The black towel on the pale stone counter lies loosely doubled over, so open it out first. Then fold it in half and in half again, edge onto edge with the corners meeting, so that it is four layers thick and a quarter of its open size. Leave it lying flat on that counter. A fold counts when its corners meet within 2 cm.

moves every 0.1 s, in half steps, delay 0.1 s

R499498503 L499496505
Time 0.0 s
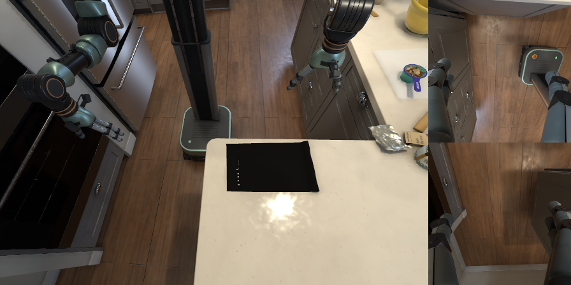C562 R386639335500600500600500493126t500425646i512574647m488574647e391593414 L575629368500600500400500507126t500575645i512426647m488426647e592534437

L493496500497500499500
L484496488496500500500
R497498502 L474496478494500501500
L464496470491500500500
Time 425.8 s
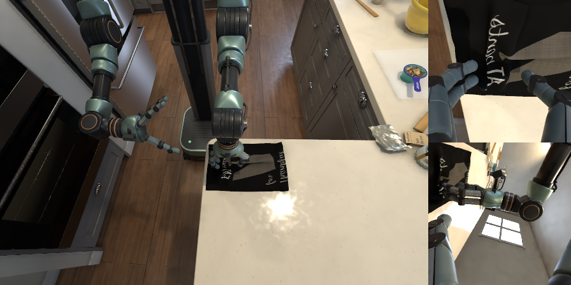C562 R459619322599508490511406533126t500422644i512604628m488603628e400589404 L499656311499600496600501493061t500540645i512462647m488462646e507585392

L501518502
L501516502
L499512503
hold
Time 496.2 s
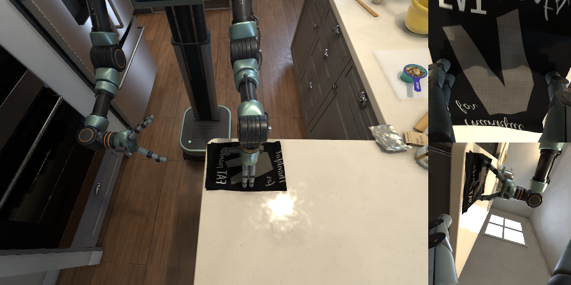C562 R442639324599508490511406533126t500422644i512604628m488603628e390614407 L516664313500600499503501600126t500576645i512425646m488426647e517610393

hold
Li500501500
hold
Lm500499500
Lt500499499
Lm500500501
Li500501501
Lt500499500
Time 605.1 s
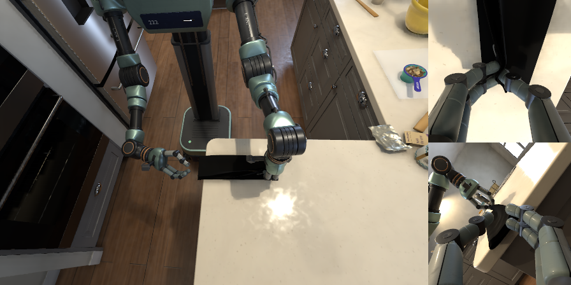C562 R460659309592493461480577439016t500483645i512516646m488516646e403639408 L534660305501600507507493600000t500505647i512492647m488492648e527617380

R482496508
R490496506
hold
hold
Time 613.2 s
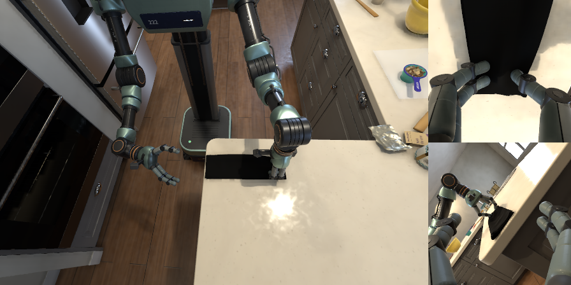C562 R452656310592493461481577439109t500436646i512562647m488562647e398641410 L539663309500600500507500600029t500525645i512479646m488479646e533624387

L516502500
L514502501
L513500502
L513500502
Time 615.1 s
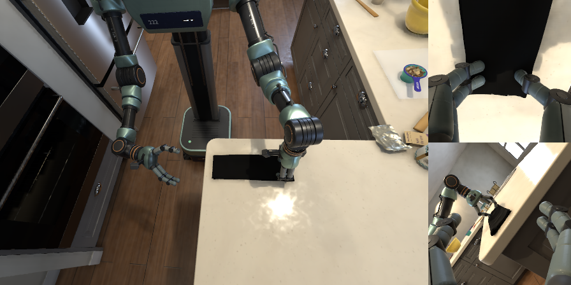C562 R452656310592493461480577439109t500436646i512562647m488562647e399641410 L546663309500600500507500600042t500530645i512471646m488471646e536623386

hold
Lm500495501
L499500503t500504501
L499498503
L499494503
L499490503
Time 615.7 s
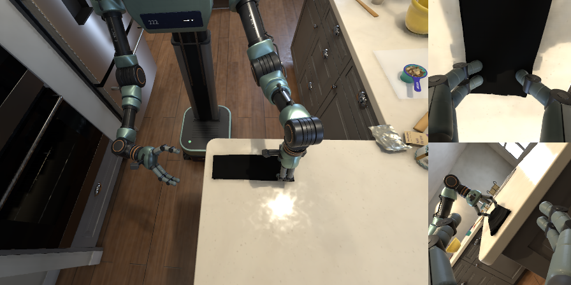C562 R452656309592493461480577439109t500436646i512562647m488562647e398641410 L546663309500600500507500600047t500532645i512468647m488468647e537623386

L498482504496500500500
L498474504493500500500t500499500i500501500m500501500
L498468504490500499500t500492498i500506499m500506499
L497462502487500501500t500486497i500510498m500511498
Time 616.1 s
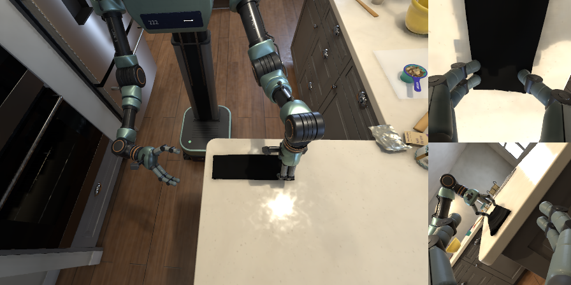C562 R452656309592493461480577439109t500436646i512562647m488562647e398641410 L546659309500600496507504600052t500534646i512466647m488465647e537623387

L495460503485500502500t500497499i500503499m500503499
L494462501482500501500t500504501i500499500m500499500
L492464502482500501500
L490466503482500501500
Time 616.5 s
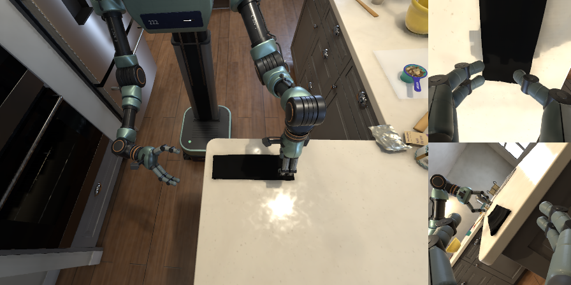C562 R452656309592493461480577439109t500436646i512562647m488562647e399641410 L545651308500599484507516598042t500530645i512471646m488470646e541625391

L492470502482500501500
L496476500485500502500
L495482499489500501500
L496488500491500500500
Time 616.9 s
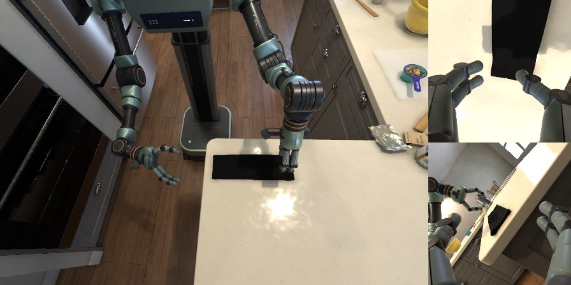C562 R452656309592493461481577439109t500436646i512562647m488562647e398641410 L544646308499596473507527596045t500532646i512470646m488469646e544627394

L497492502
hold
hold
R498496504i500501500m500501500 Lt500501500i500499500m500499500
R495492507t500491500i500510500m500510500 L499490503496500500500t500509500i500490500m500491500
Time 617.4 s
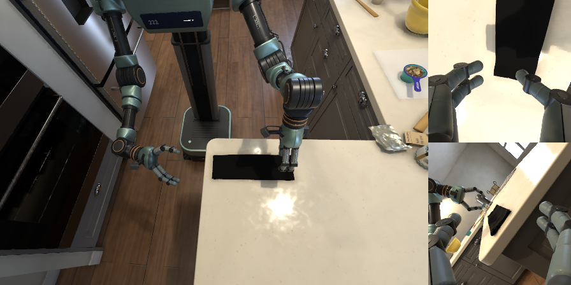C562 R452656309592493461480577439109t500436646i512562647m488562647e398641410 L543644308499595469507531595046t500532646i512469646m488469646e545628395

R493486511t500489500i500511500m500512500 L503482505491500500500t500518500i500482500m500482500
R488478516 L504474507489500501500t500524500i500475500m500475500
R483470519 L504468507487500501500t500527500i500473500m500473500
R482468522 L508464507482500501500t500528499i500472500m500472500
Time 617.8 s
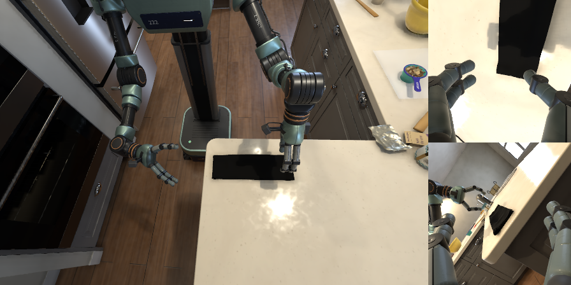C562 R451653311592493461480577439126t500426646i512573647m488574647e398643412 L544641308498593464506536593076t500547646i512454647m488454647e548628397

R483466523 L508462507480500502500t500519500
R483466523m500499500 L507460508482500501500
R482466524 L507460508482500501500t500503500
R479464524 L506460506480500502500
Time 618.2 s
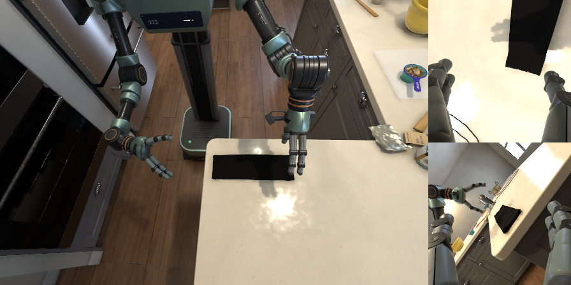C562 R447646316592493461480577439126t500425646i512574647m488574647e397646418 L546633309497588452506548587126t500574646i512426647m488426647e555626403

R479464524 L504460507480502502500
R479464524 L505460509482502501500
R481466523 L505460509482500501500
R482466522 L504462507482500501500
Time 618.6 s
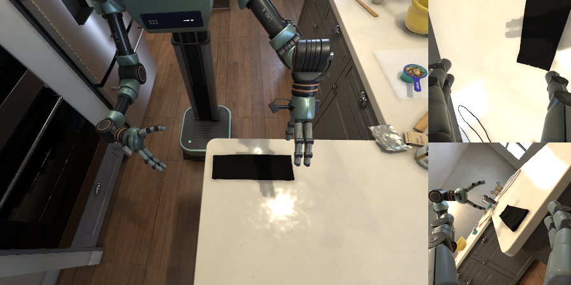C562 R443639321592493461480577439126t500425646i512574647m488574647e394648423 L547625310496580440506560580126t500575646i512426647m488426647e565623409

R484470521 L504468507485500502500
R488474516 L505472504487500501500
R491482512 L503480505491500500500
L500488504494500501500
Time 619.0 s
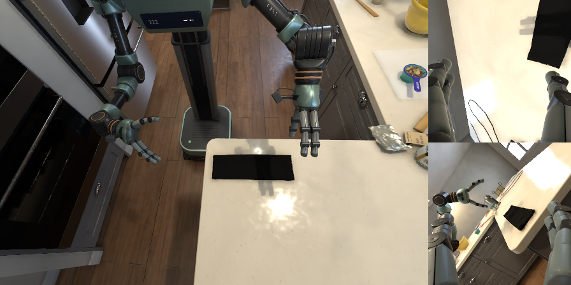C562 R440633324592493461480577439126t500425646i512574647m488574647e391649426 L548618310496572431505569572126t500575646i512426647m488426647e572618415

R498496504
hold
hold
hold
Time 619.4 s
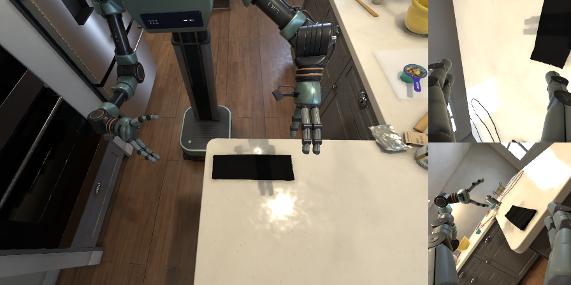C562 R440632325592493461480577439126t500425646i512574647m488574647e391649426 L549616310495570429505571570126t500575646i512426647m488426647e574616416

hold
hold
hold
hold
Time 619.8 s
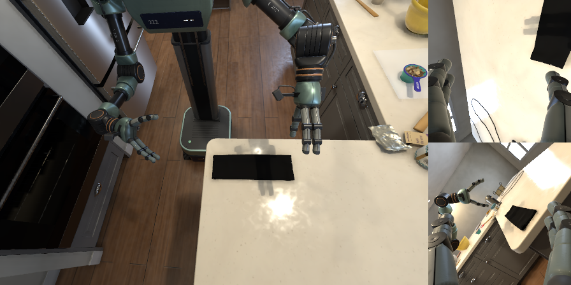C562 R440632325592493461480577439126t500425646i512574647m488574647e391649426 L549616310495570429505571570126t500575646i512426647m488426647e574616416

hold
hold
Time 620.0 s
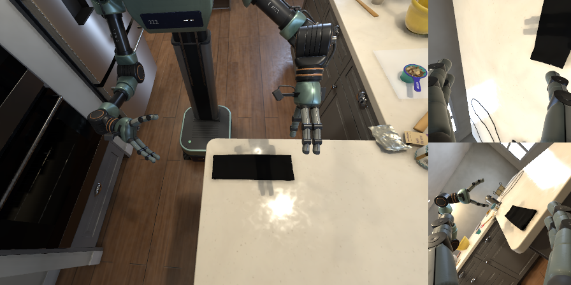C562 R440632325592493461480577439126t500425646i512574647m488574647e391649426 L549616310495571429505571570126t500575646i512426647m488426647e574616416

hold
hold
hold
R497498502
done
